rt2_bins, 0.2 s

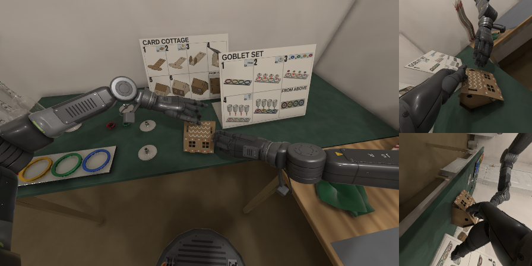R 469 -94 74, 86 13 -50, -16 99 -1, 96, tips 15 -13 123, 21 106 124, 4 107 125, -12 107 122, -28 102 103. L 521 83 92, 6 -32 -94, -16 93 -33, 0, tips 53 -100 82, 30 -102 125, 5 -103 125, -18 -144 98, -40 -122 87. Base. Head 3 40. Camera 163 5 472, 64 4 -77, 5 -100 -1

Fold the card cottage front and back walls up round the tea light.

0 133 106 119 124 130 125 1 128 128 128 128 128 128 128 128 128 128 128 128 128 128 128 128 128 128 128 128 128 255 128 128 128 128 128 128 128 128 128 128 128 128 128 128 128 128 128 128 128 128
